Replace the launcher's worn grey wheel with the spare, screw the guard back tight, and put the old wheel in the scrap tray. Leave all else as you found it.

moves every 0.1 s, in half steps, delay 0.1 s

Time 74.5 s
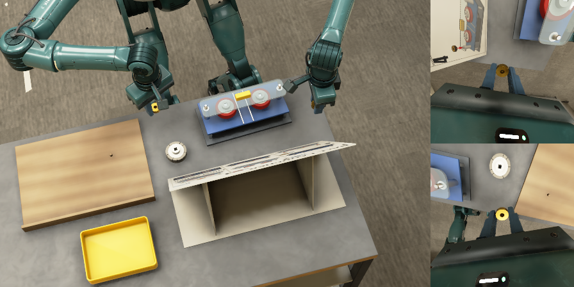C562 R443859462501600500426501433026e369812476 L544860463500600500483500599026e565807535

R596472504500468502500e591476467 L432466548502482500500
R602492505500470500500 L423490553502484500500e506480513
R602502505500474498500 L423504551502486500500e503488506
R592508505498478498500 L434508544500488500500e502494502
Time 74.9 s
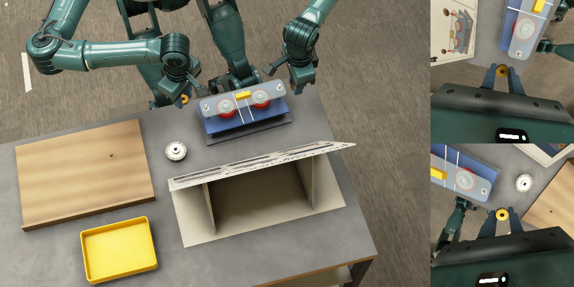C562 R464853463500600501443500418026e387807470 L530854473500600500470500595026e567801538

R562520504498484498500 L458520527500492502500
R528528501 L485526510
R506524501 L496522501
R500516500500500500500 L500512500
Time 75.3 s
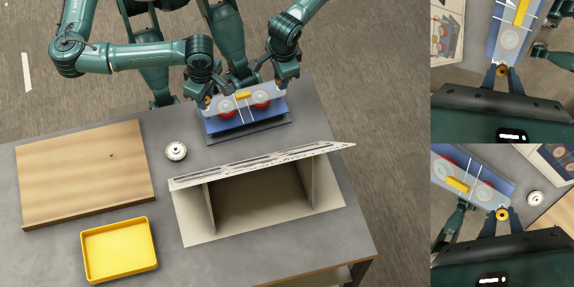C562 R475857464500600500451500413026e399808468 L523858478500600500466500594026e568802538

R500508500 L502506500
R500504500
L500502500
hold
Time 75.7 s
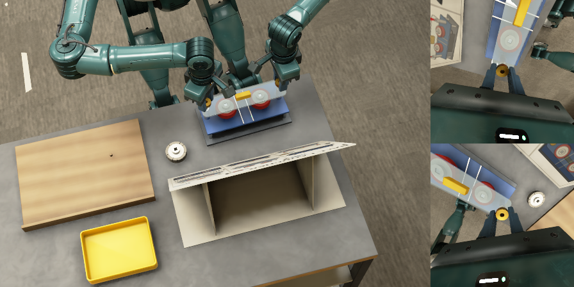C562 R475859464500600500451500413026e400809468 L523859478499600500466500594026e568802538

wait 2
R498506500 L500506500
R496512501 L500512502
R498514502 L500514502
R500512500500508500500 L500512500
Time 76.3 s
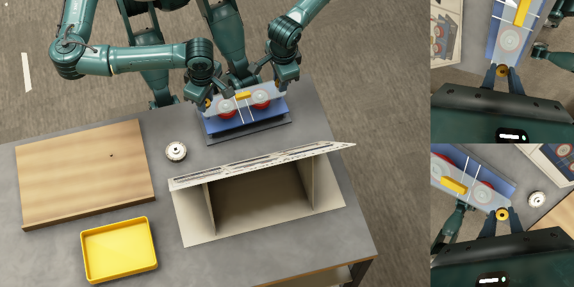C562 R474861464500600500451500413026e399810468 L523861478500600500466500594026e568803538

R502508500500546500500 L500508500
R500504500500586500500
R502504500500606500500
R502504500500610500500 L500508500500508500500
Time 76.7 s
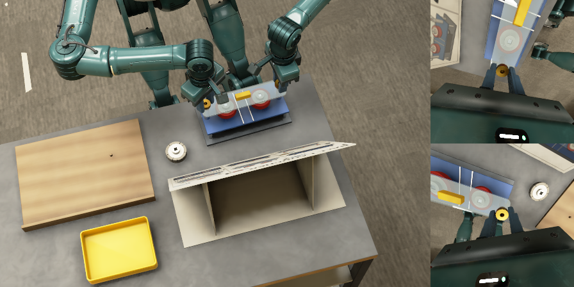C562 R474862464500600500433500426026e399811468 L523862478500600500466500594026e568804538

R502504500500610500500 L500508500500546500500
R502504500500612500500 L500508500500586500500
R502504500500612500500 L500508500500608500500
R502504500500612500500 L500508500500612500500
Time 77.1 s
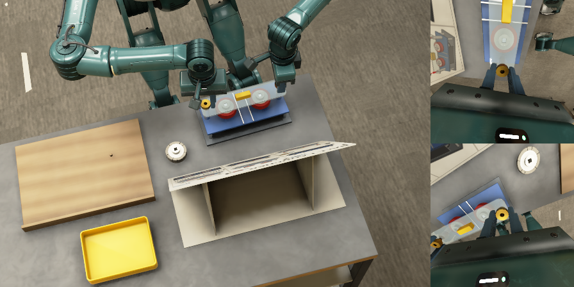C562 R474862464500600500400500496026e400811468 L523862478500600500487500599026e568804538

R502504498500612500500 L500508500500612500500
R502504498500612500500 L500508500500612500500
R502504498500612500500e500496500 L498508500500612500500
R502504498500610500500 L498508500500612500500
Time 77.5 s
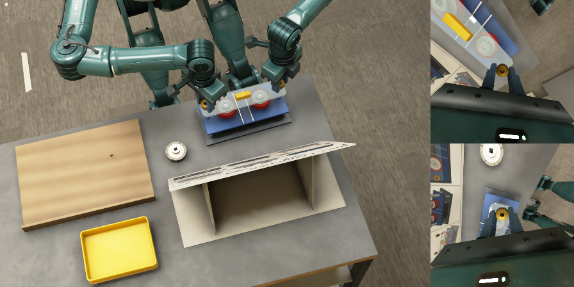C562 R475862464500600500437500578026e400811468 L522862478500600500570500571026e568806538

R502504498500610500500 L498508500500612502500
R500504498500610498500 L498508500500612502500
R500504498500612498500e496494501 L498508500500612500500
R500504498500610500500 L498508500500610500500e500504500
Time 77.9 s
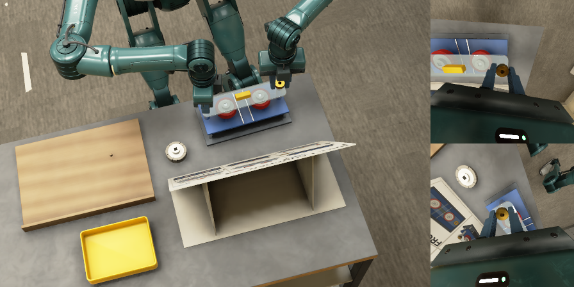C562 R475862464500600500513500599026e400810468 L522862478500600500600500497026e568807538

R500504498500610500500 L500508500500612502500e500496500
R500504498500612500500 L500508500500614502500
R500504498502612500500 L500508500502612500500
R500504498502610500500 L500508500502610500500
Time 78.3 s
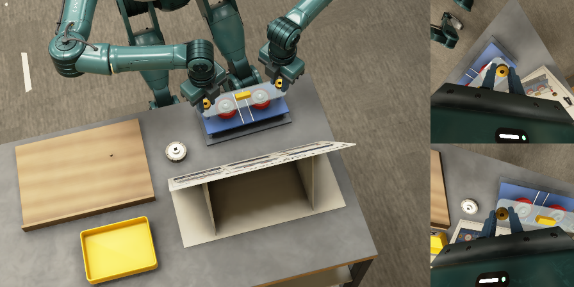C562 R475862464500600500581500558026e400808468 L522862478500600500566500425026e568807538

R500504498500610500500 L500508500500612500500
R500504498500610500500 L500508500500612500500
R500504498500612500500 L500508500502614500500
R500504498500610500500 L500508500502612500500
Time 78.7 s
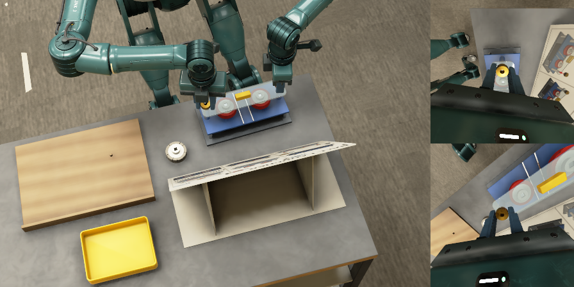C562 R475862464500600500598500480026e399808468 L522862478500600500491500400026e568808538

R500504498500610500500 L500508500500612500500
R500506500500606500500 L500508500500612500500
R500506500500582500500 L500508500502612500500
R500504498500552500500 L500508500502610500500e500500500
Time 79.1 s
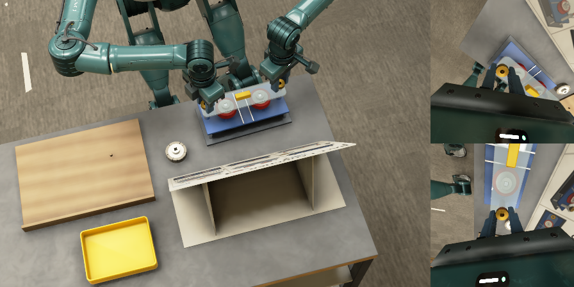C562 R474862464500600500554500416026e399807468 L522862478500600500421500439026e568810538

R500504498500526500500 L500508500500612500500
L500508500500608500500
R500504498500502500500 L500508500502584500500
L500508500502554500500
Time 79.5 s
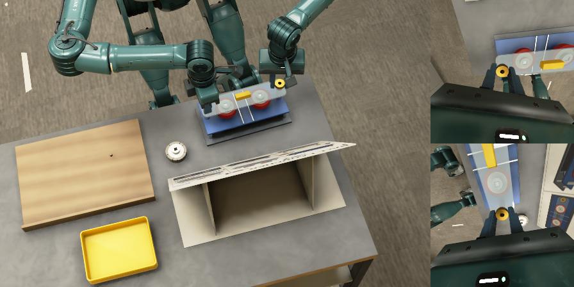C562 R474862464500600500532500405026e399807468 L523862478500600500401500514026e568810538

L500508500500528500500
hold
hold
R500506498500498500515 L500508500502500500515
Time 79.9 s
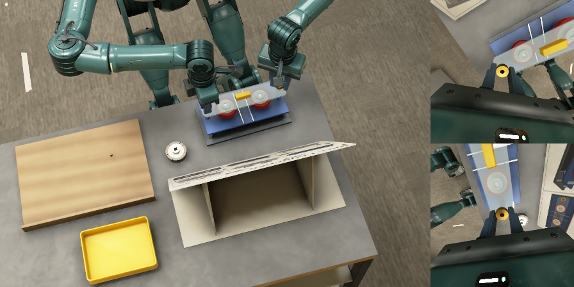C562 R474862464500600500531500405026e399807468 L523862478500600500408500538026e568810538

R500506498500498500508 L500508500502500500509
hold
hold
L500498500498494500500
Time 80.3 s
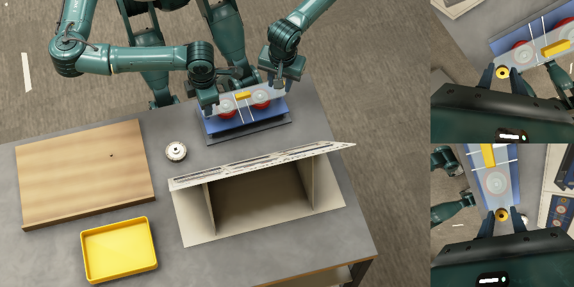C562 R474863464500600500532500405034e399807468 L523863478500600501408499538035e568811538

L500500500500456500500
L500500500500416500500
L500500500500396500500
R500500500500494500500 L500500500500392500500e500494500
